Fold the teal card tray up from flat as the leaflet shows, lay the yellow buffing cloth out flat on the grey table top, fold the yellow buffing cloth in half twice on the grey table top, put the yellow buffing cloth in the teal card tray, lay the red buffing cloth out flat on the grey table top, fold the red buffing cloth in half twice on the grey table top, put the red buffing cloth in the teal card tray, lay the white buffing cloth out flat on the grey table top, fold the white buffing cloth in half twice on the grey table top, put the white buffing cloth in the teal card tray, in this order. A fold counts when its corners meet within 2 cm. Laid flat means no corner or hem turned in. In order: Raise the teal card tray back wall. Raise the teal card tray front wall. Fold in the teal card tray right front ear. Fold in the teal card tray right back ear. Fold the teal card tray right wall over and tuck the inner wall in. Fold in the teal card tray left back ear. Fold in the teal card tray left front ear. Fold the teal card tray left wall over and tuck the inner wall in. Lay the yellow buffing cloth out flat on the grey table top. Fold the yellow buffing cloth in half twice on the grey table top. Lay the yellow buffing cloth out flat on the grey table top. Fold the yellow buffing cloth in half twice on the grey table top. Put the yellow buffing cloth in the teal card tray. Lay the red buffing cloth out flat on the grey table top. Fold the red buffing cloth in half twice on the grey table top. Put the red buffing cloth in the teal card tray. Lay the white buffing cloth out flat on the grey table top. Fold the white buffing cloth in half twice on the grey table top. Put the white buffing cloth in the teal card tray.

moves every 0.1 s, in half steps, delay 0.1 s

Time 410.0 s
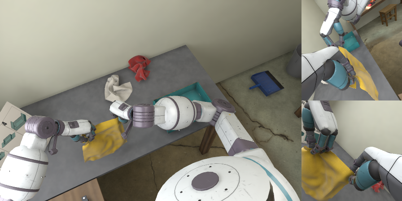C559 R449756381489599511429485569000t521556650i531569655m506562651e568764390 L411761358500600500415500448000t521446651i529429654m506432653e368729241

R476538535492506493500e492502498 L478538531
R477538538492506493500 L480538532
R479536539492506493500 L480538532
R478540536492504493500 L480538532e505510525
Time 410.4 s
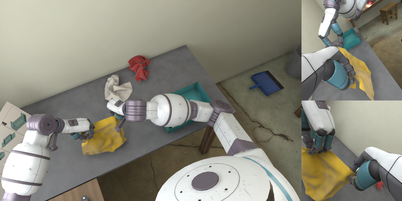C559 R444765389495600505432493573000t521556650i531569655m506562651e565765389 L407769365500600500415500448000t521446651i529429654m506432653e370732246

R476540535494504494500 L478538531
R476540535494506494500 L478538531
R477538538494506494500 L479538530
R476540539492506493500 L481540531
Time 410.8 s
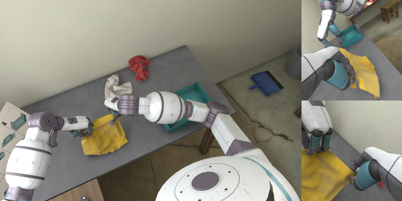C559 R440772395500600500434500575000t521556650i531569655m506562651e562766388 L403776371500600500415500448000t521446651i529429654m506432653e371734251

R478540540492506493500e482494499 L481540531
R476540539494506494500 L483538532
R476540539494506494500 L481536531
R477542538494506494500 L483536532
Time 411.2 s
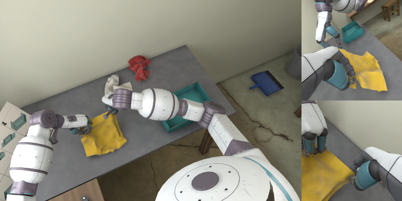C559 R436780404505600494437508578000t521556650i531569655m506562651e558765388 L399784377500600500415500448000t521446651i529429654m506432653e373738256

R477540538493508496500 L481536531
R477540538493508496500 L483536532
R479540539493508496500 L481536531
R477540538494506494500 L479534530e511506531
